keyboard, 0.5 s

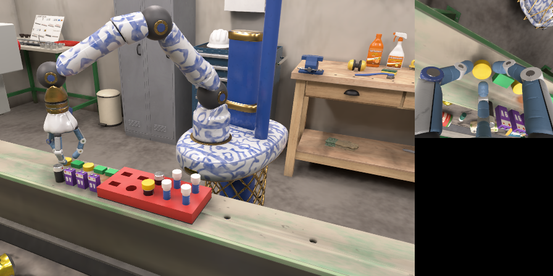R -420 468 895, 1 100 0, 91 -1 -40, 35, tips 0 -27 146, 21 12 145, -22 12 146. Base. Camera 492, 1 40 91, 100 -2 0

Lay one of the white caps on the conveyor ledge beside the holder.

> d70 r59 s33 e13 z6 thumb 0 -1 0 index 1 1 1 middle -1 1 1
